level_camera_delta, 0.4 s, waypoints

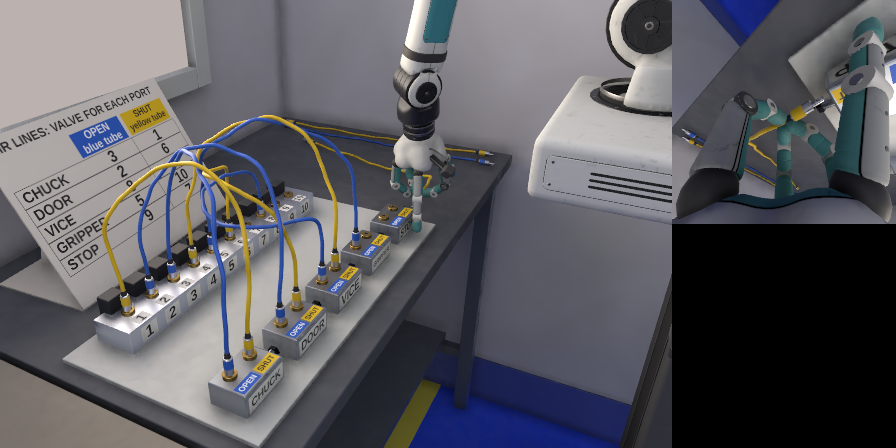R 171 531 1110, 11 97 22, -87 -1 49, 4, tips 0 -9 134, 100 -33 140, 6 8 134, -6 9 134, -90 -29 145. Base. Camera 1442, 0 47 88, 100 1 0

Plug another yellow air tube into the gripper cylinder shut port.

R496505492500500500496t500505496i503498497m496496496r503495496l493498497 B500500500
